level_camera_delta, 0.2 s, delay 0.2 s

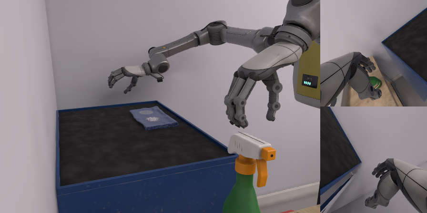R -201 259 1337, -64 76 12, -69 -50 -52, 74, tips 11 6 134, 25 96 135, 7 96 135, -11 97 131. L 183 166 543, 0 100 0, 94 0 33, 62, tips 12 -12 134, 24 -90 136, 7 -90 136, -11 -91 132. Camera 330, 0 26 97, 100 2 0

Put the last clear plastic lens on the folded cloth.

R501499499500500500501t500500500i500500500m500500500r500500500 L500500500500500500501t500500500i500500500r500500500
